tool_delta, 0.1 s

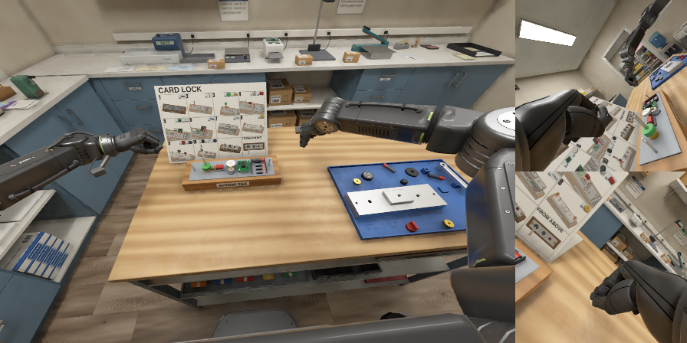R 170 426 515, 0 100 0, -10 0 100, 0, tips 12 37 104, 20 41 105, 5 42 105, -9 36 48, -18 35 44. L -307 380 439, 59 73 34, -67 68 -30, 0, tips 29 -54 85, 17 -35 54, 4 -34 54, -8 -32 49, -19 -32 46. Base. Head -5 48. Camera 551, 0 75 67, 100 0 0

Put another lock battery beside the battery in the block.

R500500500t502508497i499496499m500497498r500500499l500500500 L492513489500500500500t500499500i500500500m500500500r500500501l500501500 B500487500
